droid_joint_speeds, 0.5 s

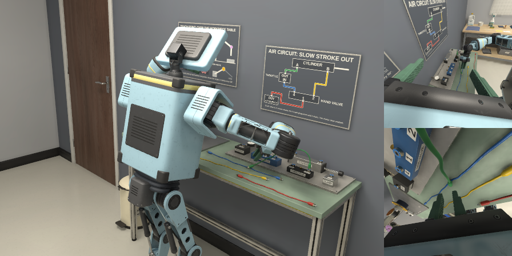R joints 61 68 -64 114 96 -62 74, 389 -247 80, 3 53 -84, -59 -67 -45, 22. L joints 80 55 -23 122 -70 66 -17, 390 159 498, 34 -88 -32, -93 -26 -26, 110. Torso joints 499. Base. Camera -1138 -1263 812, 68 66 -31, 70 -71 2

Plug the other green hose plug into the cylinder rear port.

[-0.13, -0.16, -0.09, -0.10, -0.19, 0.14, 0.01, 0.80, 0.00, 0.00, 0.00, 0.00, 0.00, 0.00, 0.00, 0.00, 0.000, 0.000, 0.000, 0.000]
